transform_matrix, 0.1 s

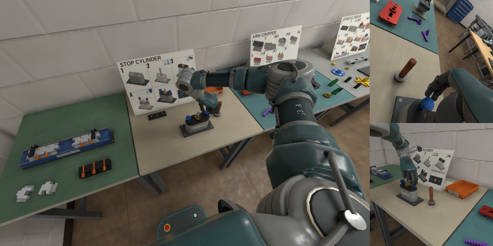R 512 -291 127, -1 0 -100, -38 -92 1, 21, tips 14 28 124, 24 64 125, 5 65 125, -10 43 56, -22 42 51. Base. Head -20 55. Camera 123 -29 672, 54 -20 -82, -34 -94 0
matrix: 0.924 -0.381 -0.005 0.512 -0.381 -0.924 -0.004 -0.291 -0.003 0.006 -1.000 0.127; gripper: 0.021; thumb: 0.014 0.028 0.124; index: 0.024 0.064 0.125; middle: 0.005 0.065 0.125; ring: -0.010 0.043 0.056; little: -0.022 0.042 0.051
base: 0.000 0.000 0.000
head: -0.350 0.958

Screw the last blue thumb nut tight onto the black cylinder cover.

matrix: 0.999 0.037 -0.013 0.512 0.036 -0.999 -0.004 -0.291 -0.013 0.003 -1.000 0.129; gripper: 0.025; thumb: 0.013 0.026 0.124; index: 0.024 0.067 0.125; middle: 0.005 0.067 0.125; ring: -0.010 0.044 0.056
